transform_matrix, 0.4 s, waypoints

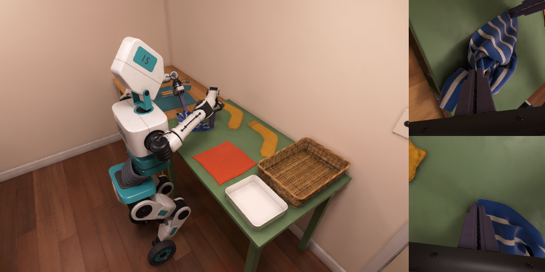R 538 62 15, -5 0 -100, -100 -1 5, 2. L 450 274 71, -3 -59 -81, -13 -80 59, 2. Base. Camera -218 -1026 944, 43 67 -61, 84 -55 -2
right matrix: 0.005 -0.999 -0.053 0.538 -1.000 -0.005 0.003 0.062 -0.003 0.053 -0.999 0.015; gripper: 0.002
left matrix: 0.992 -0.126 -0.032 0.450 -0.121 -0.800 -0.588 0.274 0.048 0.587 -0.808 0.071; gripper: 0.002
base: 0.000 0.000 0.000

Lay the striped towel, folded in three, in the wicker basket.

right matrix: 0.011 -0.999 -0.049 0.525 -1.000 -0.011 0.002 0.056 -0.002 0.049 -0.999 0.058; gripper: 0.000
left matrix: 0.991 -0.134 -0.028 0.450 -0.125 -0.802 -0.584 0.273 0.056 0.582 -0.811 0.073; gripper: 0.000
